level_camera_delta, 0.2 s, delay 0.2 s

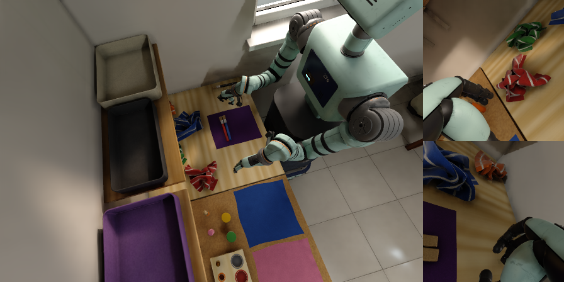R 22 885 613, 0 100 0, -90 0 44, 16, tips 14 19 90, 14 59 91, 5 36 62. L 95 772 215, 0 100 0, 97 0 26, 81, tips 13 10 103, 18 -89 104, 3 -90 105. Base. Camera 955, -6 92 40, 100 7 0

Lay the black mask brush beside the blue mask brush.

R501501543500530500501t500501499i500500500m500500499 L500500500500500500500 B500500500
